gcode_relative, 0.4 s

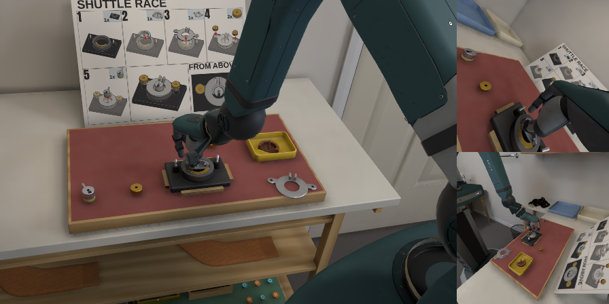R 603 24 78, 17 -5 -99, 98 9 16, 10, tips 15 29 125, 16 65 126, 6 44 74. Base. Camera -46 398 689, 63 -47 -62, -53 -84 9

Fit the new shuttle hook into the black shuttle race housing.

G91 G1 X3.5 Y-0.8 Z-1.1 A0.0 B0.0 C0.0 S10.3
M100 (thumb) 1.0 0.1 -0.9
